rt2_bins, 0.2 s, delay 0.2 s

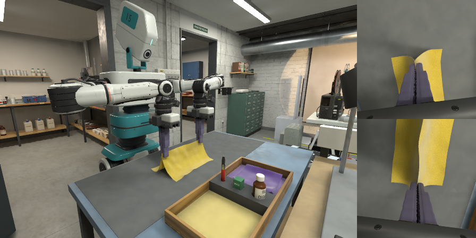R 401 -108 89, 0 0 -100, 100 0 0, 2. L 402 120 89, 1 0 -100, 100 0 1, 2. Base. Camera 892 -532 364, -68 70 -20, 72 70 -1

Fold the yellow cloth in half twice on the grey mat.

0 118 128 139 128 128 128 249 117 128 139 128 128 128 249 128 128 128
